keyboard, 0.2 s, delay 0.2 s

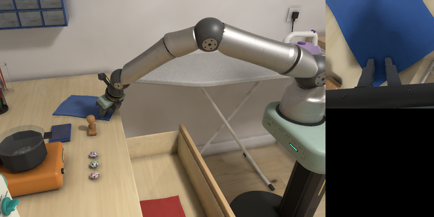R -245 603 949, -42 85 31, 61 0 80, 20. Base. Camera 1401, 0 52 85, 100 -1 0

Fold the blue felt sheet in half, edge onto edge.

> d4 r20 w7 k5 e4 l2 z4
